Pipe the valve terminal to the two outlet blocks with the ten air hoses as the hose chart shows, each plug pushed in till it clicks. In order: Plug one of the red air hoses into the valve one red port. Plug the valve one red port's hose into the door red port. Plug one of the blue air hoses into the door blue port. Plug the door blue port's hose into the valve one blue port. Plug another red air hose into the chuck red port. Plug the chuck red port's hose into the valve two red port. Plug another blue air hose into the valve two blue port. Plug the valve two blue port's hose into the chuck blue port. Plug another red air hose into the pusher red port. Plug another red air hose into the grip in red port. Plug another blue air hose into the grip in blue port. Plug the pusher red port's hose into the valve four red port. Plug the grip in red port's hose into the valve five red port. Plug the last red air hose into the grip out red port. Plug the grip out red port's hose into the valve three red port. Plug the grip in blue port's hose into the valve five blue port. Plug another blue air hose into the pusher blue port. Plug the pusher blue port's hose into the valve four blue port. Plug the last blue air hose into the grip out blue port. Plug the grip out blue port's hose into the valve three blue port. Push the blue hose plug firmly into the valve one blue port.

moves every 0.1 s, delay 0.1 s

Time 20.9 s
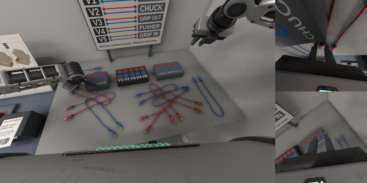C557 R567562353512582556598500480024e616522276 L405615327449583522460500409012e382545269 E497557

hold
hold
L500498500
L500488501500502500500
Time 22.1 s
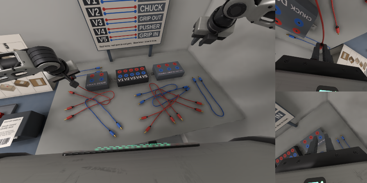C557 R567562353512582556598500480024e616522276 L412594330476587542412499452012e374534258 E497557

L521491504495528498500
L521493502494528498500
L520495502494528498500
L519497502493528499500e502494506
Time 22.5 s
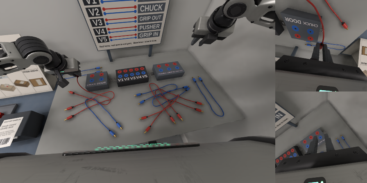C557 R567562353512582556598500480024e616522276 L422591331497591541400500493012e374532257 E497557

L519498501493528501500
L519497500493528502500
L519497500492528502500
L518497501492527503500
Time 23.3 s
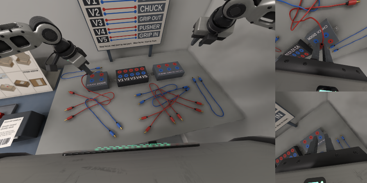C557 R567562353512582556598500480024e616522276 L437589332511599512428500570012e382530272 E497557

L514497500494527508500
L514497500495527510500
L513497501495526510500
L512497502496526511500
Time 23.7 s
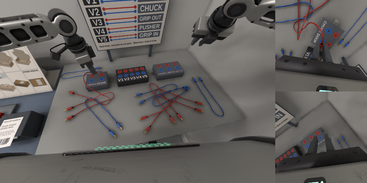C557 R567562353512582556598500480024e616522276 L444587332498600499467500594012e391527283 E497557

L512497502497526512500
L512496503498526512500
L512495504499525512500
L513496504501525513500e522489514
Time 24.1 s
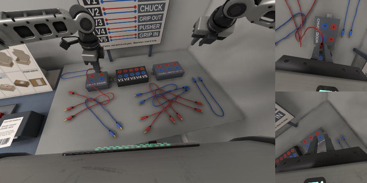C557 R567562353512582556598500480024e616522276 L449585334479598501506500600012e401525291 E497557

L513496504502525513500
L513495505503525513500
L514494507504525513500
L515495508505525512500
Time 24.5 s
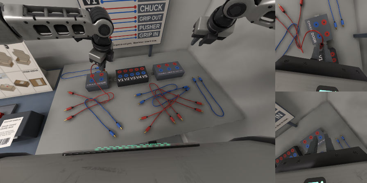C557 R567562353512582556598500480024e616522276 L456583336464591518544500590012e410521296 E497557

L516495508507525512500
L516496508509525512500
L518497509510524511500
L518499512510524510500e514492504
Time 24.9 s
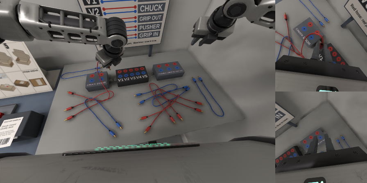C557 R567562353512582556598500480024e616522276 L462582340459582541571500571012e417518298 E497557

L517502513511524509500
L515506514513524508500
L512511515514524507500
L508517514514524506500
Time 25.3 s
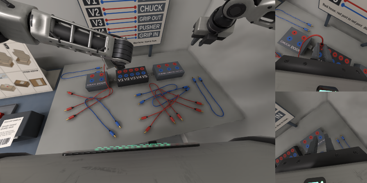C557 R567562353512582556598500480024e616522276 L469585346470566568591500541012e420517299 E497557

L505521512514521504500
L502523508509513502500
L500521504503506501500
L500514502
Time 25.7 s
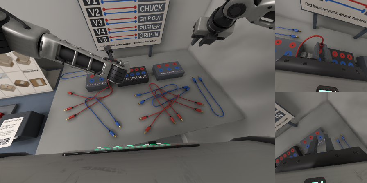C557 R567562353512582556598500480024e616522276 L470594350483555582598500520012e419523300 E497557

L500507501
hold
hold
hold
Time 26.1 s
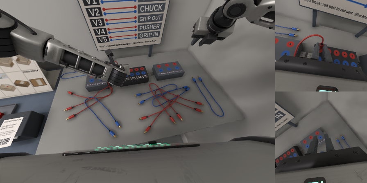C557 R567562353512582556598500480024e616522276 L470596350483555582598500520012e420525300 E497557

L500501500
L500503501
L500505502
L500506501
L500506500
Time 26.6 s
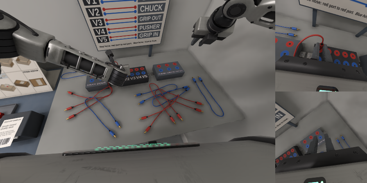C557 R567562353512582556598500480024e616522276 L470598350483555582598500520012e420526300 E497557

L500506500
L500505500
L500505500
L500506500
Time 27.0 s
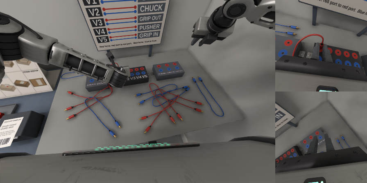C557 R567562353512582556598500480024e616522276 L470600350483555582598500520012e421527300 E497557

L500507500
L500508500
L500509499
L500510499
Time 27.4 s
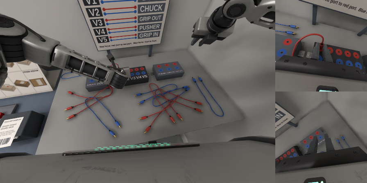C557 R567562353512582556598500480024e616522276 L470601351483554582598500520012e421529301 E497557

L500512499
L500511499e498510499
L500513499
L500515499
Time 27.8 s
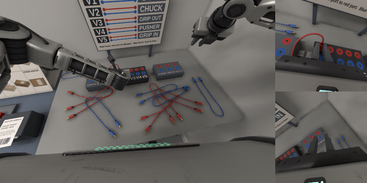C557 R567562353512582556598500480024e616522277 L470602351483553583598500520012e421531301 E497557

L500501500498500500500
hold
hold
hold
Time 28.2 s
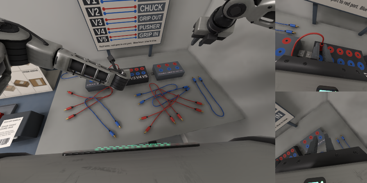C557 R567562353512582556598500480024e616522276 L470602350483554582598500520012e421531300 E497557

hold
R500501500
L500499499499500499500
L500498499
hold
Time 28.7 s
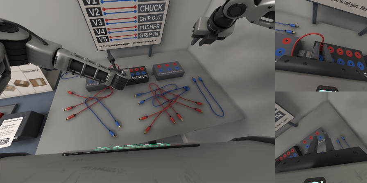C557 R567562353512582556598500480024e616522276 L470602350483555582598500520012e420531300 E497557

L500497500
hold
hold
L500500500500500500500
hold
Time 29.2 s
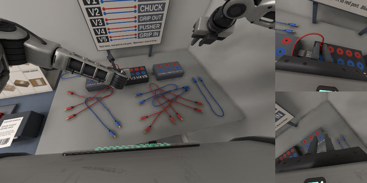C557 R567562353512582556598500480024e616522276 L470602350483556581598500520012e420531300 E497557

hold
hold
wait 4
L500500500500500500514
L500500500500500500512
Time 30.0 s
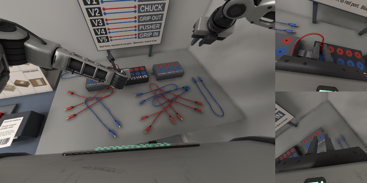C557 R567562353512582556598500480024e616522276 L470602350483556581598500520026e420531300 E497557

hold
hold
L501498497
L503489487
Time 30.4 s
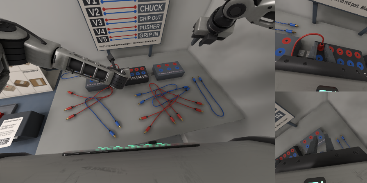C557 R567562353512582556598500480024e616522276 L470601349483556581598500520024e420530300 E497557

L505480475500499500500
L505476468497495500500
L503477466494490499500
L500482470490483497500
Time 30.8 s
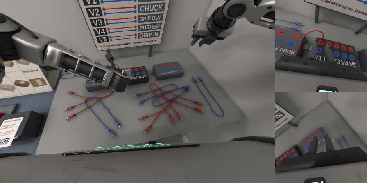C557 R567562353512582556598500480024e616522276 L472593337478559577596500527024e420526300 E497557

L497486475486477495500
L495489477485475493500
L493492478486475492500e501492500
L489494481488475491500e497478498
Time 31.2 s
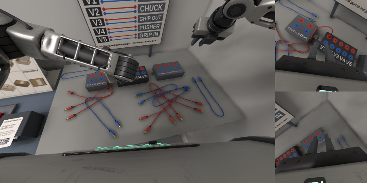C557 R567562353512582556598500480024e616522276 L470587327462576552581500559024e422525300 E497557

L487494484489474490500e490481496
L485497487490474489500e481495494
L484500490491474488500
L484502492492475487500
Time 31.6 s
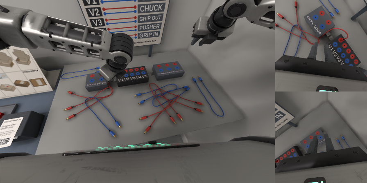C557 R567562353512582556598500480024e616522276 L463586321461589524552500586024e415522298 E497557

L485502494494475487500
L486503495495474487500
L486503496497474487500
L486502497498474488500
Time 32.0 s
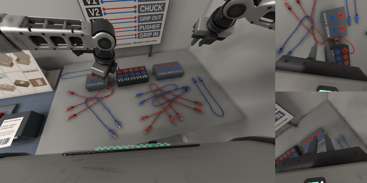C557 R567562353512582556598500480024e616522276 L457587318475597504514500599024e403526292 E497557

L487502498499474488500
L487502498501474488500e473505480
L487502498502474488500e473507477
L487502499503474488500
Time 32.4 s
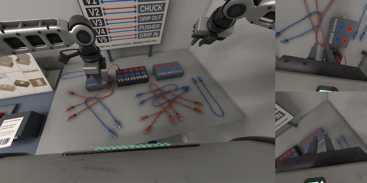C557 R567562353512582556598500480024e616522276 L451588317493600498474500597024e392529283 E497557

L486502500504473490500
R500500500 L485502500505473491500
L485501501506473491500
L485501502507473492500
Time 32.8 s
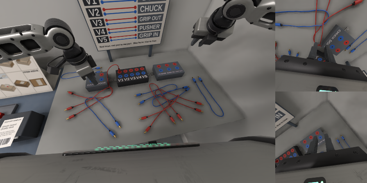C557 R567562353512582556598500480024e616523276 L444589318509599508433500574024e382532272 E497557

L485501502507473493500
L484501502507473494500
L483501502508472495500
L482501502508472496500
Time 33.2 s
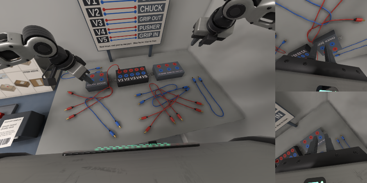C557 R567562353512582556598500480024e616522276 L437589318511597522411500545024e375533261 E497557

L482501502508472497500
L481502502508472498500
L480501502507472499500
L479501501507472500500
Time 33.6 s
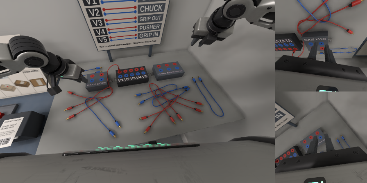C557 R567562353512582556598500480024e616522276 L429590319501593536400500504024e372533254 E497557

L478501500507471501500
L477501500506471502500e499498499
L476501500505471502500
L476501499505471502500
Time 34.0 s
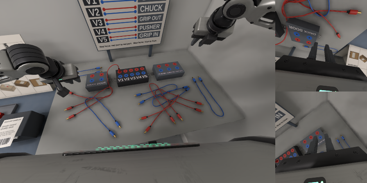C557 R567562353512582556598500480024e616522276 L419590319482589541408500461024e372533252 E497557

L475503497504471502500
L473504497503471503500
L473506498503471503500
L475511497502471503500
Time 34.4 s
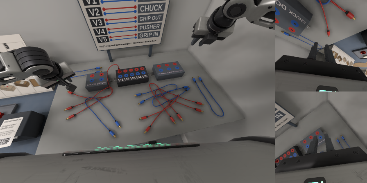C557 R567562353512582556598500480024e616522276 L407592318462586533434500425024e373535254 E497557

L478516497502473502500
L486519497501482501500
L494518498500491501500
L498510499
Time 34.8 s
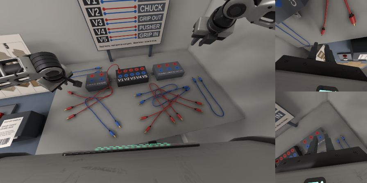C557 R567562353512582556598500480024e616522276 L401599317452585522458500409024e375538258 E497557

L500503500
L500500500500500500500
hold
L500503500
L501512501501500501500
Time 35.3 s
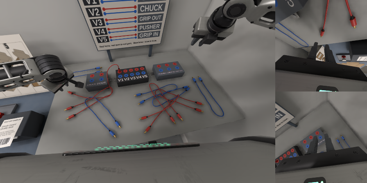C557 R567562353512582556598500480024e616522276 L401601317451584522459500409024e375539258 E497557

L502522501501499502500e505505509
L502525500e506507509
L502522501
L501517500
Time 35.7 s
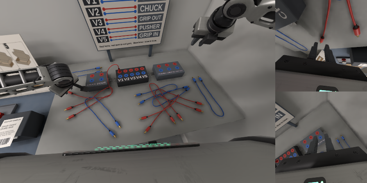C557 R567562353512582556598500480024e616522276 L401610317449583522460500408024e377542261 E497557

L500512500
L500507500
L500504500
hold
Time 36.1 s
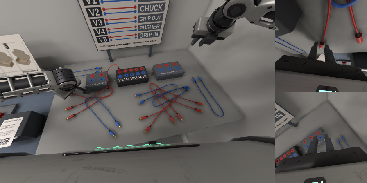C557 R567562353512582556598500480024e616522276 L401614317450583522460500408024e377544261 E497557

hold
L500500500500500500477
hold
hold
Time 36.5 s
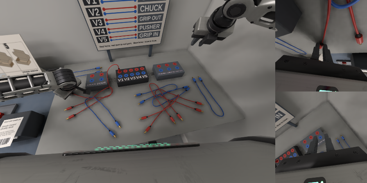C557 R567562353512582556598500480024e616522276 L401614317450583522460500408012e377544261 E497557

hold
hold
L500492500500501500500
L501481501500505500500
L502475502500513499500
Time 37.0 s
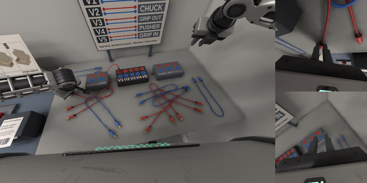C557 R567562353512582556598500480024e616522276 L401612317450583523458500409012e376542260 E497557

L503475503499522498500
L504478503498528498500
L504479503497530498500
L506481504497529497500
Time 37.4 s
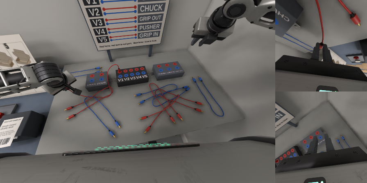C557 R567562353512582556598500480024e616522276 L403601318463585536429499429012e371536249 E497557

L509483505496529497500
L511486504495530498500
L513488503495530498500
L515490504494529498500
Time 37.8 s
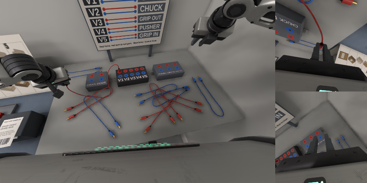C557 R567562353512582556598500480024e616522276 L408594320487589543404500472012e369532242 E497557

L515492504493529499500
L515494504493529500500
L515496503493529500500e501496510
L514496502492529501500
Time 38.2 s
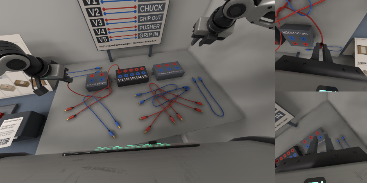C557 R567562353512582556598500480024e616522276 L414591322504593536401500511012e370531245 E497557

L514496502492529503500
L514496502492529504500
L512497502492529505500
L511496502492529506500
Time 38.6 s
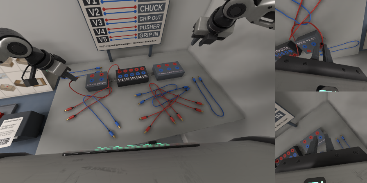C557 R567562353512582556598500480024e616522276 L420589323512598518418500557012e372531254 E497557

L511495502492528507500
L511495502493528508500
L510496502494528509500e513494526
L509496503495527510500
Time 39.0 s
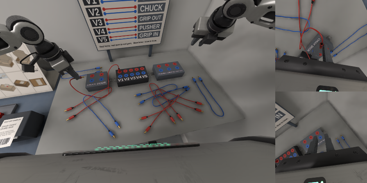C557 R567562353512582556598500480024e616522276 L425587324507600505445500583012e378530265 E497557

L509496504495527511500
L509497504496527512500
L508496504498527512500
L507495505499527513500
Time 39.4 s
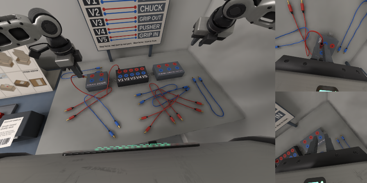C557 R567562353512582556598500480024e616522276 L429586325490599499484500599012e384528275 E497557

L508495506500527513500
L510496507502527513500e513491514
L510495507503526514500
L510494508505526514500
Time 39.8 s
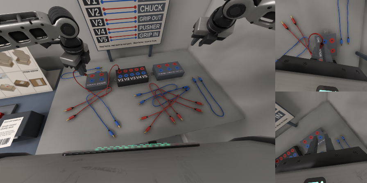C557 R567562353512582556598500480024e616522276 L432584328471595508525499597012e391524282 E497557

L511495509506526513500
L511496511507526512500
L511496512509525512500
L511499513510525511500
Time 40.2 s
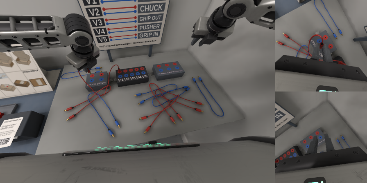C557 R567562353512582556598500480024e616522276 L437581332460586531561500579012e395523286 E497557

L511503515511526510500
L509506515513526509500
L506510514514525508500e493504494
L504513513515524507500e491506492
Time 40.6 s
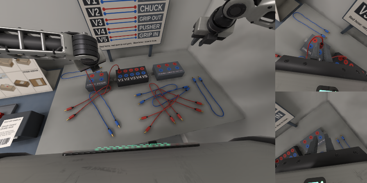C557 R567562353512582556598500480024e616522276 L441583339466572560587499550012e394524285 E497557

L504516512515524506500
L503520508512519504500
L501523505506510502500
L500519503502503500500
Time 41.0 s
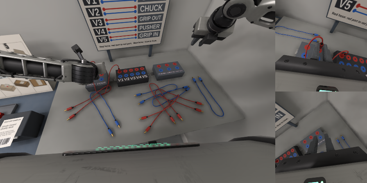C557 R567562353512582556598500480024e616522276 L443591343482556581598500521012e390529282 E497557

L500510502
L500503501
L499501501500500500500
hold
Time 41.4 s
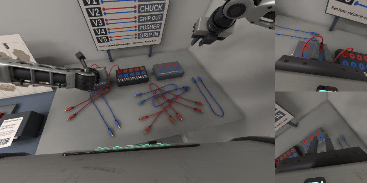C557 R567562353512582556598500480024e616522276 L443595344484556581598500520012e390531282 E497557

hold
L500499500
L500500500
L500503500
L500505500
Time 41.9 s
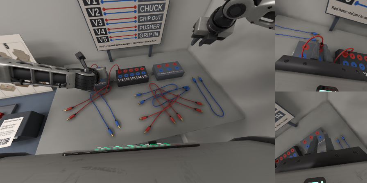C557 R567562353512582556598500480024e616522276 L443596344484556581598500520012e390531282 E497557

L501505500
L501505500
L500506500
L500506500
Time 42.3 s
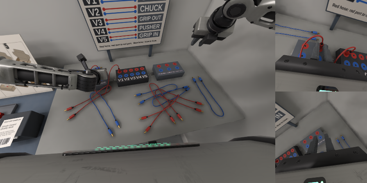C557 R567562353512582556598500480024e616522276 L443598344484556581598500520012e391533283 E497557

L500505500
L500506500
L500507500
L500508500
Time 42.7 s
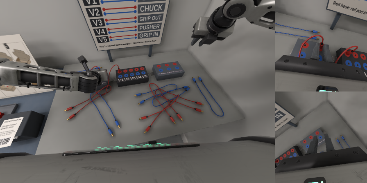C557 R567562353512582556598500480024e616522276 L443600344483555582598500520012e391534283 E497557

L500508499
L500510499
L500511499
L499513499
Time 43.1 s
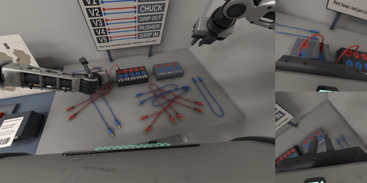C557 R567562353512582556598500480024e616522276 L443601345483554583598500520012e392535283 E497557

L499512499
L499514499
L499516498
L499513498
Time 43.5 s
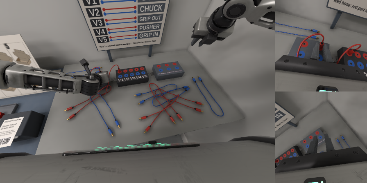C557 R567562353512582556598500480024e616522276 L443603345483553583598500520013e392537284 E497557

L499510499
L499508499
hold
hold
L500504499497500500514
